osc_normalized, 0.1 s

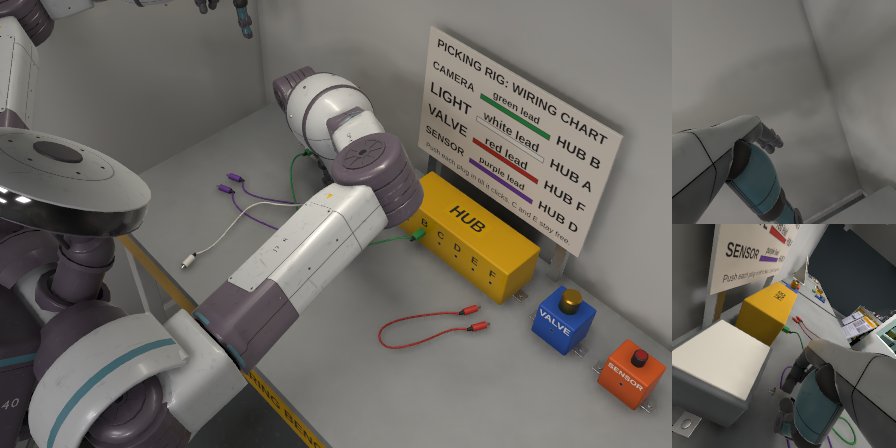R 725 104 42, 0 0 -100, -8 -100 0, 0, tips 24 43 132, 27 70 135, 9 55 79. L 757 516 276, 1 0 -100, 0 -100 0, 119, tips 22 14 152, 30 -130 154, 6 -130 154. Base. Camera -36 -740 1209, 45 50 -74, 75 -66 0

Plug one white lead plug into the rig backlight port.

[0.035, 0.003, -0.005, 0.000, 0.000, 0.000, 1.00, 0.000, 0.000, 0.000, 0.000, 0.000, 0.000, 0.000, 0.000, 0.000, 0.000, 0.000, 0.000, 0.000, 0.000, 0.000, -1.00, 0.000, 0.000, 0.000, 0.000, 0.000, 0.000, 0.000, 0.000, 0.000, 0.000, 0.000, 0.000]
